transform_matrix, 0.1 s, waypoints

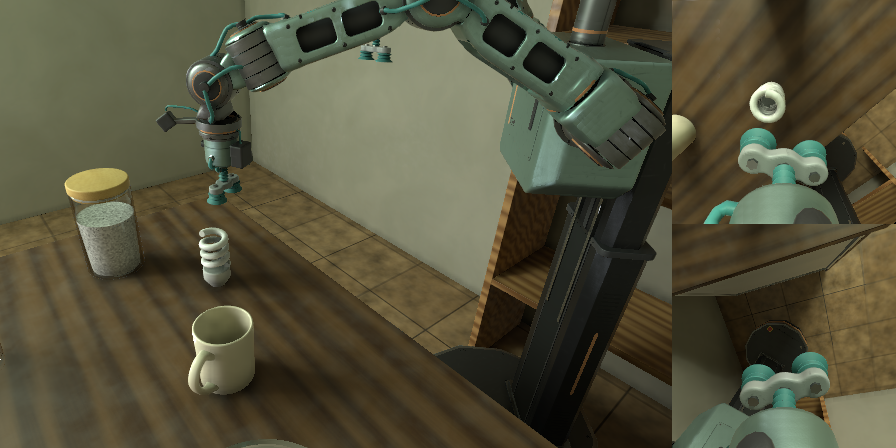R 452 63 1268, 0 12 -99, 70 -71 -8, 40. L 688 294 1080, 0 0 -100, -28 -96 0, 40. Camera 457 993 1443, 5 -86 -50, -100 -8 4
right matrix: 0.712 0.702 0.002 0.452 0.698 -0.707 0.115 0.063 0.082 -0.081 -0.993 1.268; gripper: 0.040
left matrix: 0.961 -0.277 0.003 0.688 -0.277 -0.961 -0.001 0.294 0.003 0.000 -1.000 1.080; gripper: 0.040

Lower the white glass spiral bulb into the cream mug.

right matrix: 0.712 0.702 0.002 0.452 0.697 -0.707 0.115 0.062 0.082 -0.081 -0.993 1.269
left matrix: 0.961 -0.277 0.006 0.693 -0.277 -0.961 0.000 0.295 0.006 -0.001 -1.000 1.070; gripper: 0.000
